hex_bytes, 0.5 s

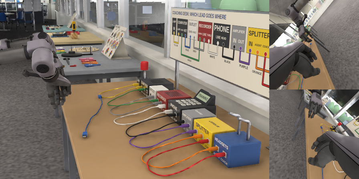R -310 401 1285, 3 100 4, 22 -4 97, 29, tips 15 25 124, 22 69 125, 5 69 125, -11 40 66, -27 38 59. L -375 396 1543, 25 96 -16, -24 22 94, 29, tips 15 -25 125, 22 -69 125, 5 -69 125, -11 -40 66, -27 -38 60. Base. Camera 1291, 0 26 97, 100 0 0

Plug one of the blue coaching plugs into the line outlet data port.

64E70783097F868C09B32800800800800800800800800800800800800800800800800800800800800800B26800800800800800800800800800800800800800800800800800800
